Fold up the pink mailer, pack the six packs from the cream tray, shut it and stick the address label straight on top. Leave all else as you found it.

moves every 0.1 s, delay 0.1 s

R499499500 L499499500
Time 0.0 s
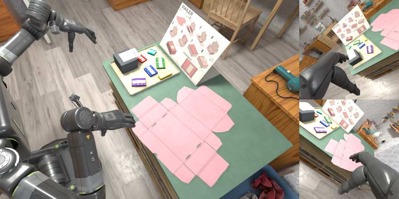C556 R467670331500600500585500553096t515488623i521606624m504606625r487607622l472604602e458660249 L421647425500600500416500446096t515512623i521394624m504394625r487393622l472396602e356646456

B501497500
B505491499
B510481498
B516471497
B521461496
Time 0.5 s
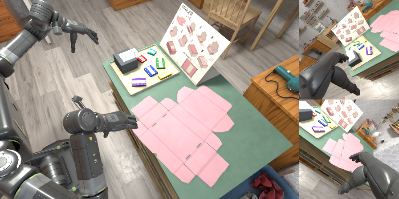C556 R469670329500600500585500553096t515488623i521606624m504606625r487607622l472604602e461660247 L424647424500600500415500447096t515512623i521394624m504394625r487393622l472396602e360646454

B525453495
B527448495
B530444494
B532440494
B532438494
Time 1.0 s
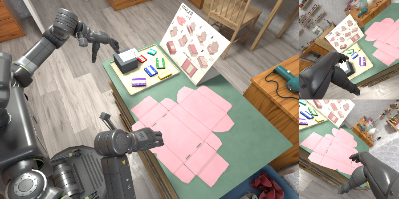C556 R497670311500600500586500551096t515488623i521606624m504606625r487607622l472604602e484660231 L454647406500600500414500448096t515512623i521394624m504394625r487393622l472396602e386646440

B532438494
B531441494
B530444494
B527449495
B523456495
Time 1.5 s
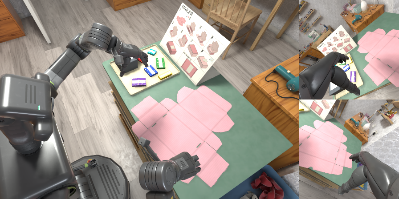C556 R528671289499600500587500549096t515488623i521606624m504606625r487607622l472604602e513660210 L487647386500600500413500450096t515512623i521394624m504394625r487393622l472396602e419646421

B519464496
B514473497
B510482498
B504492499
hold
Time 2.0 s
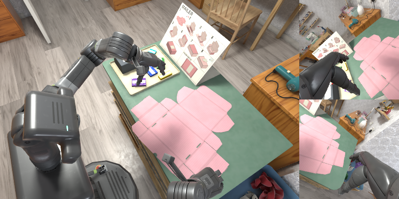C556 R542671278499600500587500549096t515488623i521606624m504606625r487607622l472604602e528660198 L502647375500600500413500451096t515512623i521394624m504394625r487393622l472396602e437646411

hold
hold
hold
hold
hold
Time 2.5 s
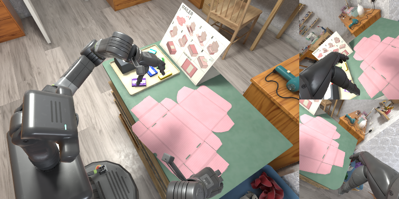C556 R542671279500600500587500548096t515488623i521606624m504606625r487607622l472604602e528660198 L502647376500600500413500451096t515512623i521394624m504394625r487393622l472396602e438646410

hold
hold
Li499500500m500505500r500501500
Li497500500m500529496r500518501l500505503
Li496500500m501553477r501547490l503533506
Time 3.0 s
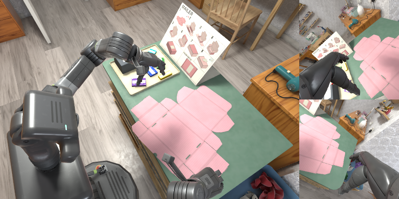C556 R542670279500600500587500548096t515488623i521606624m504606625r487607622l472604602e528660198 L502647376500600500413500451096t515512623i521394624m504397625r487394622l472396602e438646410

Li495500500m502552460r502562461l507560489
Lm502531456r502544450l507557460
Lm501510472r501517458l502529455
Lm500501489l501505473
Lm500500497r501500493l501499492
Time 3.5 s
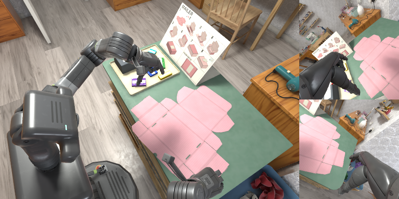C556 R542670279500600500587500548096t515488623i521606624m504606625r487607622l472604602e528660198 L502647376500600500413500451072t515512623i515395624m506456576r489460570l478462567e438646410

Ll501500498
Ll501500498
Lr500500499l500500498
Ri499500500m500490500r500497501 Ll500500498
Ri497500500m500466493r500476499l501488505
Ri495500500m501445471r501442481l505457504 Ll500500499
Ri495500500m502452457r502441455l507438480 Ll500499499
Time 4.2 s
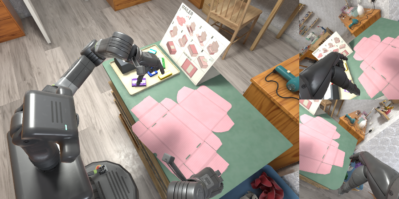C556 R542670279500600500587500548096t515488623i521606624m504600625r487604622l472604602e528660198 L502647376500600500413500451072t515512623i515395624m506456575r490460566l479462561e438646410

Rm502474462r503463450l505451456
Rm501493480l503479458
Rm500498493r501499489
Rm500499495l500501492
Rm500500496r500500498l500501497
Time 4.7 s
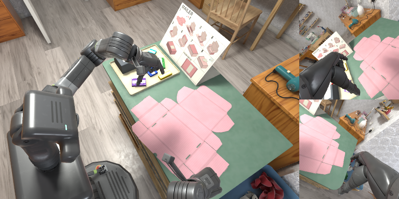C556 R542670279500600500587500548072t515488623i515605624m506544578r490540570l479538564e528660198 L502647376500600500413500451072t515512623i515395624m506456575r490460566l478461560e438646410

Rr500501496l500500497
Rm500500499 L499500500500501500500
Rr500500498 L499504499501504501500
L499511498502510503500e493503503
L498520496503517504500e486504506
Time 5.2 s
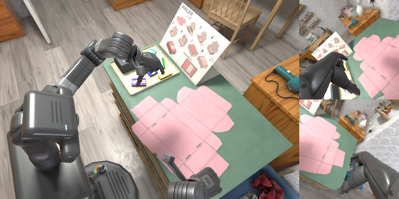C556 R542670279500600500587500548072t515488623i515605624m506544574r490540566l479539559e528660198 L502647376500600500412500452072t515512623i515395624m506456575r490460566l478461560e437646410

L496529494503523505500e480506508
L493537491503529506500e476509509
L490542488502534506500e472509509
L486547486500537505500e467510509
L482548484498538503500e465510508
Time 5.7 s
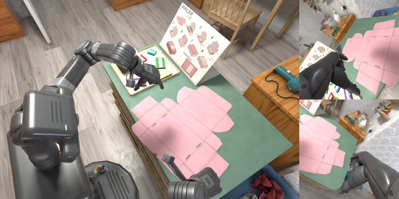C556 R542670279500600500587500548071t515488623i515605624m506544574r490540566l479539559e528660198 L499664372491599508400492495072t515512623i515395624m506456575r490460566l479461560e427649414

L479546482495537501500e463509507
L477543480493534498500e462508506
L477537480491529495500e462506504
L478531481490524493500e465505502
L480524483490519492500e469503500
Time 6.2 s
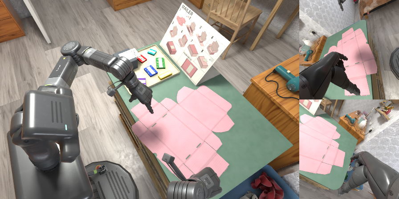C556 R542671279500600500587500549071t515488623i515605624m506543574r490540566l479539559e528660198 L490687363496600505416494554072t515512623i515395624m506456575r490460566l479461560e409653417

L484518486492514492500e475503499
L488512489494510493500e481502499
L492507493495506495500e489501498
hold
hold
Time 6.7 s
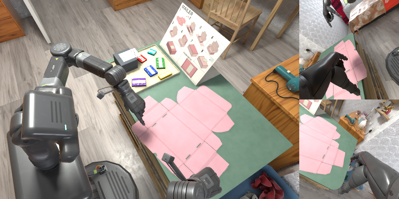C556 R542671279500600500587500548071t515488623i515605624m506543574r490540566l479539559e529660198 L483696356508599492431511572072t515512623i515395624m506456575r490460566l479461560e397655417

L499499499
hold
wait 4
L499498500
hold
hold
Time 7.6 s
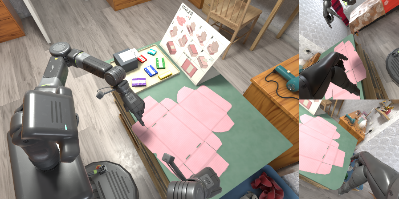C556 R542670279500600500587500549071t515488623i515605624m506543574r490540566l479539559e528660198 L483696355508599491432512572072t515512623i515395624m506456575r490460566l479461560e397655417

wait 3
R499500499500499500500
R499501500498497501500
R498504500496494502500 L499499499
R497506501494490503500
R496509501493486504500e500498500
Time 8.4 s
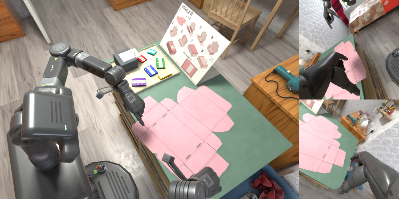C556 R541671279498600497585503552071t515488623i515605624m506543574r490540566l479539559e529660198 L483696355508599491432512572072t515512623i515395624m506456575r490460566l479461560e397654417

R496511502492482506500e501497500
R496513501491479507500e501497501
R495515501491476507500e501499502
R495514502492473508500e501498502
R494515502493470509500e502499503
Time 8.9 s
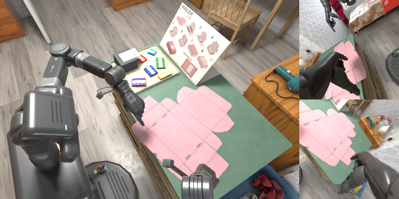C556 R540678279492598481563520575071t515488623i515605624m506543574r490540566l479539559e529659199 L483696355508599491432512572072t515512623i515395624m506456575r490460566l479461560e397654417

R495514502495469509500e502499503
R496514503498468509500e502499503
R497513504501468509500e502498503
R498513504503468509500e502498503
R500512505506469509500e502498503
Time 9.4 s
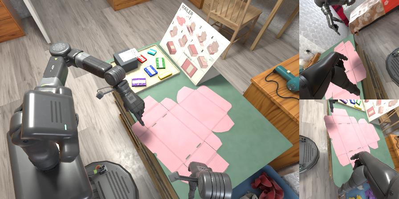C556 R537686280491595469510532594071t515488623i515605624m506543574r490540566l479539559e530658201 L483696355508599491432512572072t515512623i515395624m506456575r490460566l479461560e397654417

R502511506509471508500e502498503
R503510507511473507500e501499501
R504509507513476505500e501498502
R505508507514479504500e501498502
R506507507514482503500e501498502
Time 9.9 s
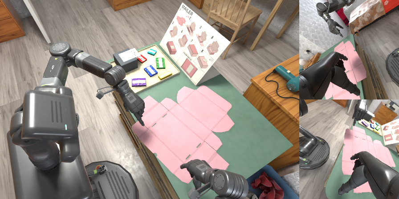C556 R539692284492598480459515590071t515488623i515605624m506543574r490540566l479539559e531657202 L483696355508599491432512572072t515512623i515395624m506456575r490460566l479461560e397654417

R507506507514484502500e501498502
R507505507513487501500e501498502
R506504506512490500500e501499502
R506502505510492499500e501499501
R505502503508494499500e501499501
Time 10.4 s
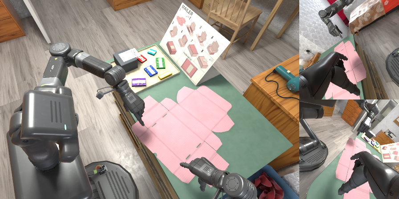C556 R542695289491600501437494577071t515488623i515605624m506543574r490540566l479539559e532656203 L483696355508599491432512572072t515512623i515395624m506456575r490460566l479461560e397654417

R503502503505496500500e501500501
R502500502503498500500
hold
hold
hold
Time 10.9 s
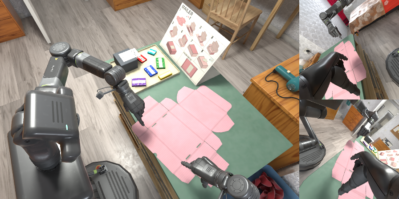C556 R544696290491599509432488572071t515488623i515605624m506543574r490540566l479539559e532656204 L483696355508599491432512572072t515512623i515395624m506456575r490460566l479461560e397655417

hold
R499499499
R498499499
R498498498
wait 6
R499501500i500498501 L499501500i500502501
R499513500t500506502i500488502 L499514500t500494502i500512502
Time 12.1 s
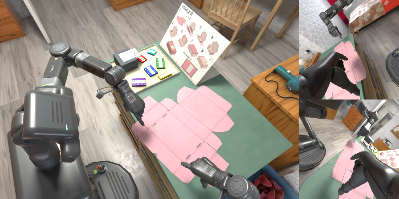C556 R544696290491599509432488572071t515488623i515605624m506543574r490540566l479539559e532656203 L483696355508599491432512572072t515512623i515395624m506456575r490460566l479461560e397655417

R499527500t500511501i500483499 L499527500t500489501i500517499
R499535500t500511501i500486497 L499535499t500489501i500514497
R499534499t500510500i500490490 L499533499t500490500i500510490
R499521499t500509495i501490484 L499521499t500491495i501510484
Rt500511489i501490487 Lt500489489i501510487
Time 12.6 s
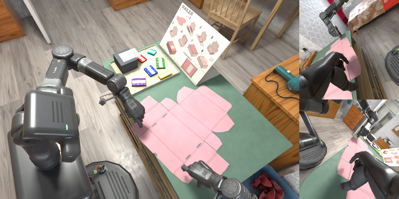C556 R544710290491599508432488572047t515501624i515584618m506543574r490540566l479539559e531661204 L482710355508599491432512572047t515498624i515416618m506456575r490460566l479461560e396659417

Rt500512483i501490492 L499500500t500488483i501510493
Rt500510486i500497498 Lt500490486i500503498
Rt501510492i501496500 Lt501490492i501504499
R500499500t500505500i501494499m500500499r500500499 Lt500495499i501506498m500500498r500500499l500500499
Rt500502499i500498500m501500500r499500500 Lt500498499i500502500m500500499r499500500
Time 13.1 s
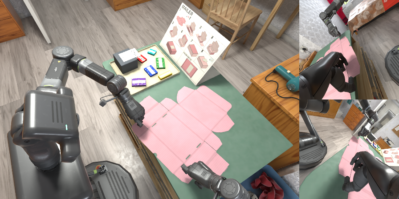C556 R544711290491599509432488572025t516518607i516573608m506543574r490540566l479539559e531662203 L482711355508599491432512572026t516482607i516427608m506456575r490460566l479461560e396660417

R499501500t500502499i500497499m501500500 L499501500t500498499i500503499
R499511500t501500499i500502501m500500501e500501501 L499511500t501500499i500498501r500500501l501500500
R498521501t500501500i500499500m499500500e500505503 L498521500t500499500i500502500
R498523500i500502500e499508502 L499522500i500498501
R498518500t500501500i500501500r501500500e499507502 L499518500t500499500
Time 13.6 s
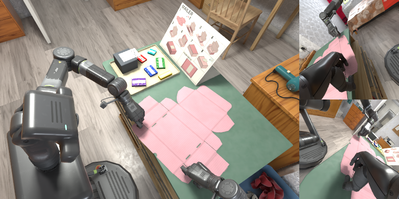C556 R544717290491599509432488572020t516521607i517570607m506543574r490540566l478539559e531663204 L482717356508599491432512572020t516479606i517430607m506456574r490460566l479461559e396661417

R497509503 L502510496
R494503506 L505503494
R491503508 L507500492
R491502507 L507500493i499499501
R493502505 L504500495
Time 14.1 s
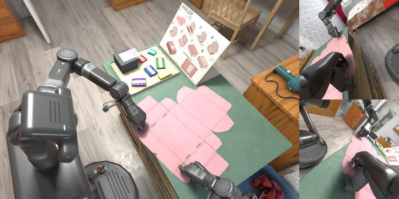C556 R542720292492599508432489573021t517521606i517571607m506543574r491540566l479539559e531665205 L484720353508599491432512572021t517479606i517430607m506456574r490460566l479461559e399664416

R494502504 L502499496t500498500i499498501
R494498503t501503500 L502495496i499498501
R494493503501499501500t500504500 L502490496i499498501
R494489503 L502486496t500496499
R494485504t500506498 L502484496t499495498i500501500
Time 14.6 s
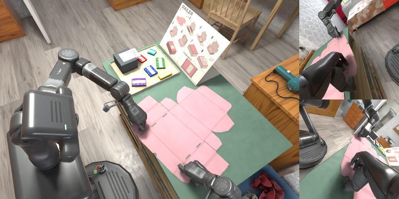C556 R542718293492599508432488572024t517518609i517571607m506543574r491540566l479539559e531664205 L485718353508599491432512572024t517481608i517428608m506456574r490460566l479461559e401664416

R493483505t500508497 L503483495t499494498
R492483507 L505483493t499493497
R490482509t500509496 L507482491t500492497
R488483511t499510496 L509483489e516494501
R484491514501499501500t499511496 L511490486499500499500t500492498
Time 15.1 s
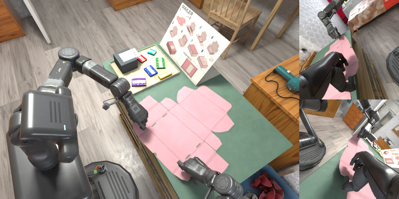C556 R540711294492599509432488573024t518518607i517571607m506543574r491540566l479539559e532662205 L486711351508599491432512572023t516480606i517429608m506456574r490460566l479461559e403661417

R482498517502499502500t499510496e504500508 L514497483498500498500t500492499
R479502520503499505500t499510497 L516500481496501497500
R478504522504499507500 L519502480494501496500
R484494520507500507500t500499502 L519494483494500494500
R482492516508500506500t500495503 L514493482493500493500t500501501
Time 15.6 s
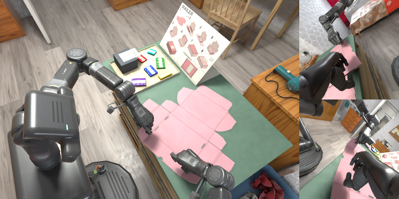C556 R532707304487598513433481571013t516529603i517571607m506543574r491540566l479539559e533662209 L495707343513598486433519572015t516472605i517429608m506456574r490460566l479461559e412663416

R481497515508500506500t501494503 L512496482493500493500t500504502
R483500515507500507500t500496502 L514500483493500492500t500505501
R485505515508500508500 L514506485492499492500t500504501
R487509513509500508500 L512510487491499492500t500503500
R490512510509500508500e496517503 L509512490491500491500
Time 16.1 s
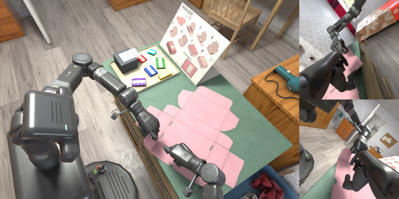C556 R523707312475593527436463568019t517523606i517571607m506543574r491540566l479539559e533668211 L503708334525593474436536568020t517477606i517429608m506456574r490460566l479461559e417668414

R492514507509500508500e495517503 L507513491491501491500
R494515505507500507500 L505515494493500493500t500499500
R495516503506500506500 L503516496494499494500
R497512502 L501512498
L499505499499500499500e502500500
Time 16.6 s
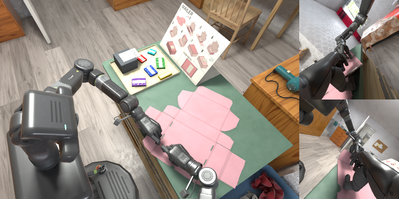C556 R520714315464586537441448562019t516523607i517571607m506543574r491540566l479539559e530677212 L506714330535586463441551562021t517478606i517429608m506456574r490460566l479461559e415676412

R500496499495500496500 L498493500505501505500
R503485496490500492500t501498500 L496482504509500510500
R508476491488500488500 L491474510513500512500
R512477484487500487500t500499500e508467496 L484477515514500512500
R516484480486500486500e506470496 L481484518514500513500
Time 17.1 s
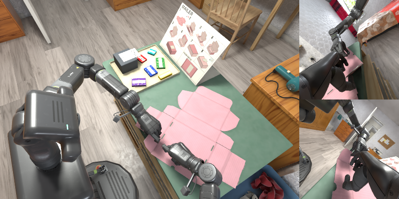C556 R523709313475593526436464568020t517522606i517571607m506543574r491540566l479539559e533671212 L503709333524593474436536568020t517478606i517429608m506456574r490460566l479461559e418670414

R519492479486500487500t500503500i500497500e504476498 L480492519514500513500t501498500i501503500
R519499480488500489500t500505500i500495500e502483498 L480499520513500512500t501495500i501505500
R517502481490500491500 L482502518510500509500i501505500
R511501487494500494500i500496500 L488501512506500506500i500504500
Rt500502500 L495500504t500498500
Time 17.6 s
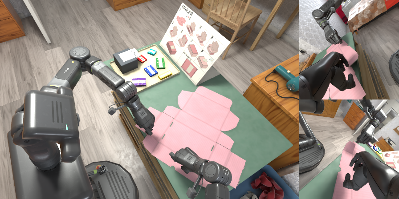C556 R533707302494600506432492572014t517526606i517567608m506543574r491540566l479539559e534659210 L493707344506600494432508572013t517473606i518434608m506456574r490460566l479461559e417660416

Ri500498500
Rt501503500i501496500 Lt499502499i500502499
Rt501503500i501495500 Lt500499499i501505498m500500499r500500498l500500499
Rt501504500i501495500 Lt500497500i500505500m500500501r500501500l500501500
Rt500503500i500495500 Li500504501r500500501
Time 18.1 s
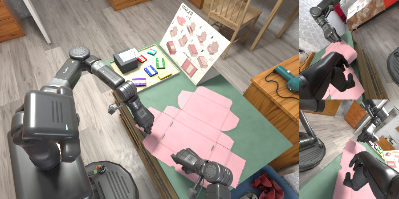C556 R533707302495600505432493573008t517530607i518563608m506543574r491540566l479539559e534659210 L493707344505600495432507573011t517473606i518437607m506456574r490460566l479461559e416660416

Rt500503500i500495500 Lt500496501i500504501m500500501r500500501l500500501
Rt500503500i500495500 Lt500496500i500505500
Rt500503500i501495500 Li501506500
Rt500503500i501495500 Lt500497500i501505500
Rt500503500i501495500 Lt500497500i501505499
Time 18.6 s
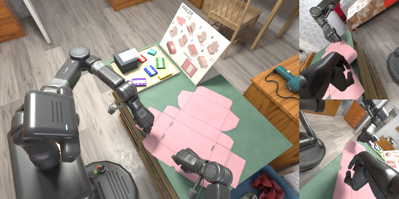C556 R533707302495600505431493572000t518535607i519555608m506543574r491540566l479539559e534659210 L493707344505600495432507573001t517466606i519445608m506456574r490460566l479461560e417660416

Rt500503500 Lt500497500
Rt500503499 Lt500497500
Rt500504499 Lt500496500i500501500
R498499500500501500500t500505500i500500499 L499499502500501500500t500496500
R492500503500507500500 L503499512500507500500t500495500
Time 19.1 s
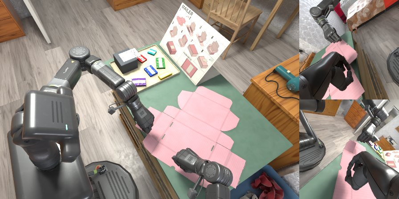C556 R533707302495600505432493573000t518539606i520551609m506543574r491540566l479539559e534659210 L493707344505600495432507573000t517462607i519448608m506456574r490460566l479461560e417660416

R486500507500513500500t500501499i500498498 L508499523500513500500t500499499i500502499
R483499509500517500500t501503497i501495497m500500498r500501498l500501499 L511499529500516500500t501496497i501505497m500500498r500500498l500500498
R483498509500516500500t501504496i501494496r500500498l501500498 L510499528499516500500t501495496i501506496
R488498505500510500500t500499499i500500499l501500499 L506499517499511500500t501500499i500499499r500500498
Rt499490501i498512500m500500501r500500501l500500501 Lt500510501i498488501m500500501r500500501l501500501
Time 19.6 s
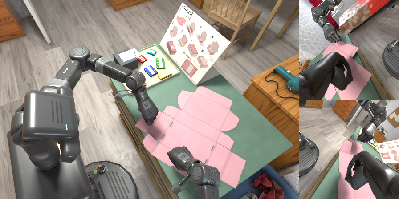C556 R526707305496600506450493586000t518540606i520551607m506543572r491540564l479539558e533658207 L497707356503600493450507586000t517460606i519449607m506456572r490460565l478461558e417660416

Rt499484501i498519500m500500502 L499499500t499516501i497480501m500500502
Rt499485502i497518501 Lt499515501
Rt500490501i498510500 Lt500510500l500500501
Rt500496500
hold
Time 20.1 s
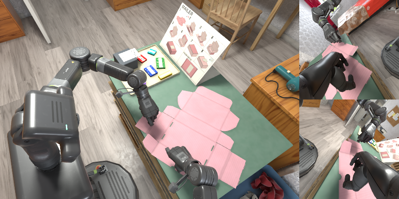C556 R526707305496600506451493587019t517523607i517571608m506543574r491540566l478539559e533658207 L497707357503600493451507587019t517477607i517429608m506456574r490460566l479461560e417660416

Rt500500499
Lt499500500
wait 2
R518501502499490498500t499494500i499505500 L515500486502490501500t499505500i499495500e517495497
R537501505498479497500t498489506i498511506 L530501471503480502500t498510505i498489505e535493493
R548501506497473497500t498489507i498511507 L539501463503475502500t499510507i499489507e547492488
R547502506497474498500t499493506 L539502464503475502500t499507505i499493505
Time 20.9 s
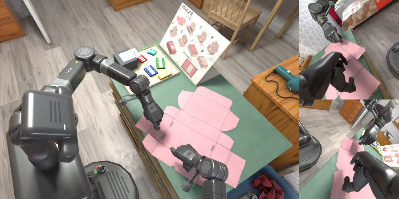C556 R536707307498600504436496576031t515515610i515580611m506543574r491540566l478539559e535658212 L505708350502600497437504577031t515485610i515421611m506456574r490460566l479461560e424659415

R542505505498479498500i500502502 L536503465503478501500t500503503
R536511504498485498500t500499501 L533508467502483500500t499501501
R529517503 L528515472501490500500t500500501
R523519503e501504523 L524520477
R513517502500500499500 L514518486
